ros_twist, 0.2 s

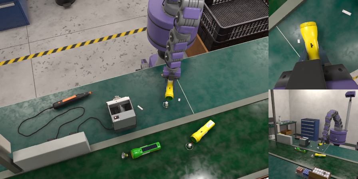R 452 -139 72, 29 -10 -95, -32 -95 0, 37. Base. Camera 1243 -492 1385, -52 9 -85, 20 98 -1

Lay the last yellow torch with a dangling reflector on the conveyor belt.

twist: {linear: {x: 0.016, y: 0.005, z: 0.139}, angular: {x: 0.00, y: 0.00, z: 0.00}}
gripper: {position: 0.000}
cmd_vel: {linear: {x: 0.000, y: 0.000}, angular: {z: 0.00}}
